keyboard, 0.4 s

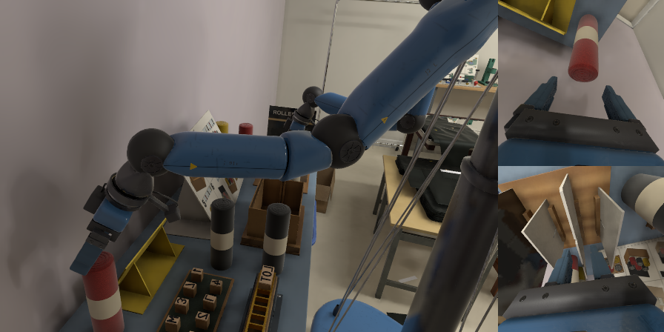R 170 490 1182, -33 94 7, -21 0 -98, 36. L -256 406 471, -53 85 -3, 4 0 -100, 86. Camera 626, 3 44 90, 100 -6 0

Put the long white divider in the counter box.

R> a1 f28 w1 x36
